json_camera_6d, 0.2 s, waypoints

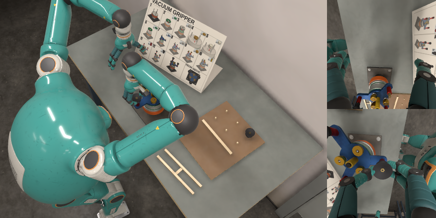R -110 -46 1317, 0 51 86, -74 58 -34, 20, tips 0 -19 144, 12 20 146, -12 18 145. L -163 -230 1439, 0 51 86, 82 -49 30, 126, tips 0 84 140, 12 -83 141, -12 -83 141. Base. Camera 1284, 0 -51 -86
{"right": {"position": [-0.110, -0.046, 1.317], "rotation": [0.668, 0.641, -0.377, -0.744, 0.577, -0.337], "gripper": 0.020, "thumb": [0.000, -0.019, 0.144], "index": [0.012, 0.020, 0.146], "middle": [-0.012, 0.018, 0.145]}, "left": {"position": [-0.163, -0.230, 1.439], "rotation": [-0.574, -0.704, 0.418, 0.819, -0.491, 0.297], "gripper": 0.126, "thumb": [0.000, 0.084, 0.140], "index": [0.012, -0.083, 0.141], "middle": [-0.012, -0.083, 0.141]}, "base": [0.000, 0.000, 0.000]}

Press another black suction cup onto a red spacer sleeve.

{"right": {"position": [-0.109, -0.043, 1.322], "rotation": [0.668, 0.640, -0.379, -0.744, 0.577, -0.338], "gripper": 0.005, "thumb": [0.000, -0.003, 0.138], "index": [0.012, 0.007, 0.142], "middle": [-0.012, 0.005, 0.141]}, "left": {"position": [-0.163, -0.230, 1.439], "rotation": [-0.574, -0.704, 0.418, 0.819, -0.491, 0.297], "gripper": 0.126, "thumb": [0.000, 0.084, 0.141], "index": [0.012, -0.082, 0.142], "middle": [-0.012, -0.083, 0.142]}, "base": [0.000, 0.000, 0.000]}
